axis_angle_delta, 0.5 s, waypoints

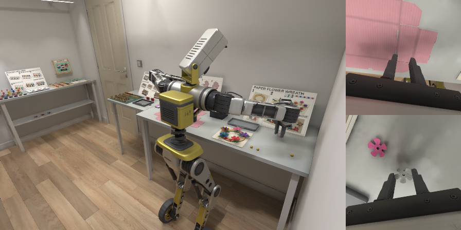R 502 -361 43, 0 0 -100, -48 -88 0, 38. L 306 248 118, 0 0 -100, 6 -100 0, 27. Base. Camera -697 -687 672, 60 69 -40, 74 -67 -4

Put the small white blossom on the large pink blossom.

right position: -3.5 10.1 2.6; rotation: 0.05 0.02 1.00 6.8; gripper: 2.8
left position: 0.0 0.0 0.0
base: 0.0 0.0 0.0
